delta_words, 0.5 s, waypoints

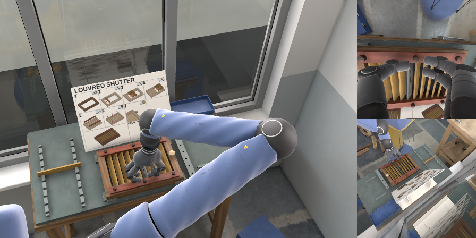R -101 1303 857, -13 99 -4, -94 -14 -31, 28, tips 0 -26 159, 15 25 160, -15 25 160. Base. Camera 1386, 2 74 67, 100 -3 0

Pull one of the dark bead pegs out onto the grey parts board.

R right 1 down 16 away 1 tipaway 0 close 14t500507500i500491500m500491500 B500500500
